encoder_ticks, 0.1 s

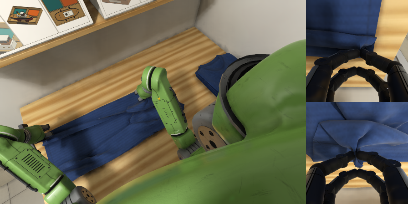R joints -2 -25 34 119 129 134 42, 430 -187 882, 38 0 -93, 0 100 0, 0, tips 18 -10 144, 18 6 143, -18 5 142, -18 -5 142. L joints 18 -8 25 105 143 125 30, 496 303 845, 37 0 -93, 1 100 0, 0, tips 18 9 145, 18 -2 142, -18 -5 143, -18 5 142. Torso joints 682. Base. Camera 87 -32 1510, 40 -24 -89, -51 -86 0
2021,1765,2435,3401,3519,3576,2528,0,18,-10,144,18,6,143,-18,5,142,-18,-5,142,2256,1956,2331,3238,3675,3471,2389,0,18,9,145,18,-2,142,-18,-5,143,-18,5,142,682,0,0,2048

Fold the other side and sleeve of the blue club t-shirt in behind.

2019,1735,2382,3444,3564,3507,2576,0,18,13,131,18,-25,122,-18,-24,123,-18,24,123,2260,1940,2322,3251,3687,3453,2395,0,18,-16,130,18,24,123,-18,25,123,-18,-25,122,682,0,0,2048
